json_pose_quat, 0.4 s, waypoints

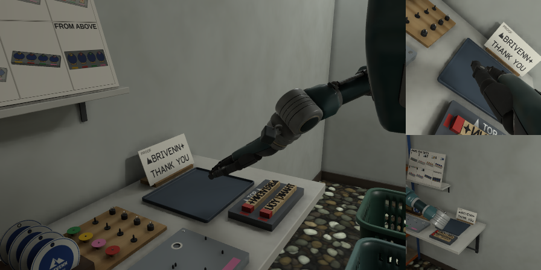R 351 -253 69, 0 0 -100, 100 -9 0, 28, tips 58 102 75, 26 139 102, 4 151 104, -17 138 104, -42 118 89. Base. Camera 87 390 412, 49 -83 -29, -87 -50 -3
{"arm": {"position": [0.351, -0.253, 0.069], "rotation": [0.001, -0.738, -0.674, -0.002], "gripper": 0.028, "thumb": [0.058, 0.102, 0.075], "index": [0.026, 0.139, 0.102], "middle": [0.004, 0.151, 0.104], "ring": [-0.017, 0.138, 0.104], "little": [-0.042, 0.118, 0.089]}, "base": [0.000, 0.000, 0.000]}

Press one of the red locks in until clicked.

{"arm": {"gripper": 0.000, "thumb": [0.029, 0.052, 0.085], "index": [0.018, 0.049, 0.125], "middle": [0.006, 0.043, 0.080], "ring": [-0.010, 0.040, 0.073], "little": [-0.023, 0.038, 0.072]}}
